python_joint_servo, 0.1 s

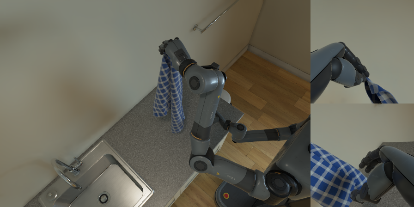R joints 0 13 -46 102 -68 -40 164, 548 32 1076, 70 70 -13, 71 -70 0, 56, tips 17 11 123, 27 83 125, 6 83 125, -16 83 121. L joints 88 43 -17 86 37 -73 28, 677 152 1666, 75 -17 -64, -62 15 -77, 0, tips 13 -42 123, 23 -46 124, 6 -49 125, -13 -47 121. Torso joints 781. Camera 250 567 2276, 42 -30 -86, -71 -70 -11
right.servo_j([0.007, 0.231, -0.799, 1.782, -1.185, -0.699, 2.866])
right.gripper.move(0.056)
right.move_thumb(0.017, 0.011, 0.123)
right.move_index(0.027, 0.083, 0.125)
right.move_middle(0.006, 0.083, 0.125)
right.move_ring(-0.016, 0.083, 0.121)
left.servo_j([1.538, 0.746, -0.303, 1.505, 0.652, -1.278, 0.481])
left.gripper.move(0.000)
left.move_thumb(0.013, -0.042, 0.123)
left.move_index(0.023, -0.046, 0.124)
left.move_middle(0.006, -0.049, 0.125)
left.move_ring(-0.013, -0.047, 0.121)
torso.move(0.781)

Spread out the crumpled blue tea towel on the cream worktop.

right.servo_j([0.007, 0.231, -0.799, 1.781, -1.189, -0.698, 2.871])
right.gripper.move(0.055)
right.move_index(0.026, 0.083, 0.125)
right.move_ring(-0.015, 0.083, 0.121)
left.servo_j([1.493, 0.780, -0.213, 1.508, 0.840, -1.258, 0.342])
left.move_thumb(0.022, -0.075, 0.106)
left.move_index(0.022, -0.029, 0.115)
left.move_middle(0.006, -0.037, 0.119)
left.move_ring(-0.012, -0.047, 0.121)
